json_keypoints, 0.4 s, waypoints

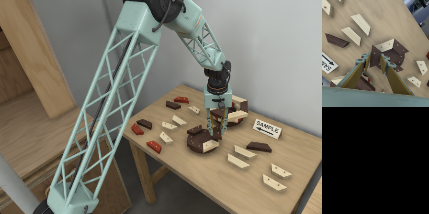R 783 22 106, -1 -2 -100, -64 77 0, 37. Base. Camera 44 -459 927, 52 62 -60, 70 -71 -13
{"arm": {"points": [784.7, 24.3, 225.9, 801.4, 0.7, 106.0, 765.2, 44.2, 105.8]}, "base": [0.0, 0.0, 0.000]}

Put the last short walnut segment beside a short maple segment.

{"arm": {"points": [787.8, 30.8, 219.9, 802.9, 12.4, 99.9, 772.4, 49.3, 99.9]}, "base": [0.1, 0.0, 0.000]}
